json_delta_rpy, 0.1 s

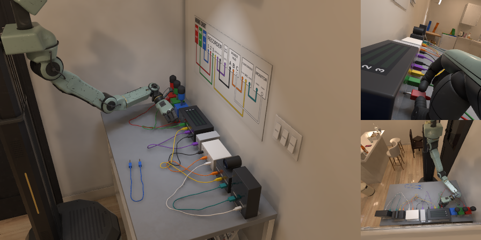R 723 74 832, 39 -37 -84, -13 -93 35, 2, tips 21 40 129, 26 68 130, 8 54 76, -14 52 67. Base. Camera 211 -1566 1894, 26 81 -52, 95 -32 -1

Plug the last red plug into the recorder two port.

{"arm": {"position": {"x": 1.1, "y": -0.1, "z": 0.7}, "grip": 0.00}}
